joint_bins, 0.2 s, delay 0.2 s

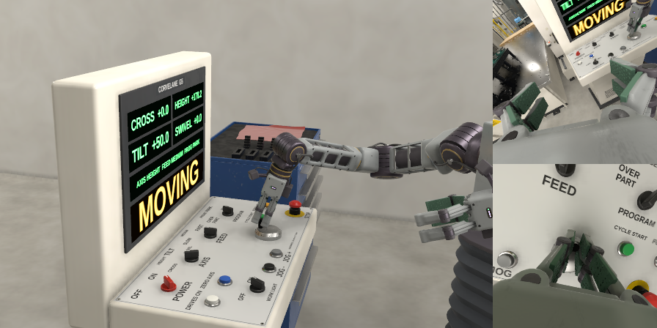R joints -29 63 39 113 -122 93 46, 439 -622 54, 23 -21 -95, -68 -74 0, 12. L joints 32 22 -19 138 -127 81 -1, 487 9 290, 54 -75 -39, -83 -54 -12, 112. Torso joints 362. Camera 1265 667 679, -49 -82 -29, -86 50 3

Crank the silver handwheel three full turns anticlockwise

122 125 133 138 128 131 133 13 128 128 128 129 128 128 129 255 128
